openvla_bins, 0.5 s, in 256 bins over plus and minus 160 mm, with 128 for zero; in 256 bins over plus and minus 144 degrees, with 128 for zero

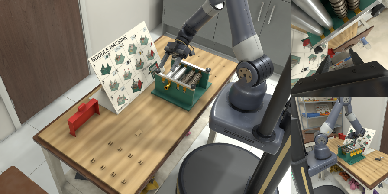R 101 -140 1374, -50 85 -15, 70 30 -65, 62. Base. Camera 1791, 1 -73 -69

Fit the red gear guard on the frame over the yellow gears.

127 129 127 128 128 128 143 137 211 128
